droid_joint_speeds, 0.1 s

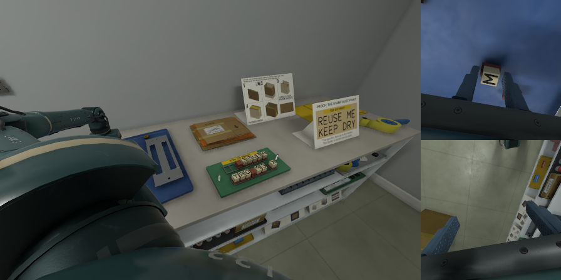R joints -4 110 28 126 -60 96 -137, 306 -329 1148, 0 0 -100, 0 100 0, 110. L joints 84 111 -109 66 -78 69 17, 128 747 894, 0 0 -100, 90 -43 0, 39. Torso joints 428. Base. Head 44 38. Camera 91 60 1368, 57 55 -61, 70 -72 0

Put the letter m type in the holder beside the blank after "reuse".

[0.00, 0.00, 0.00, 0.00, 0.00, 0.00, 0.00, 0.00, 0.00, 0.00, 0.00, 0.00, 0.00, 0.00, 0.00, 0.89, 0.000, 0.000, 0.000, 0.00, 0.00, 0.00]
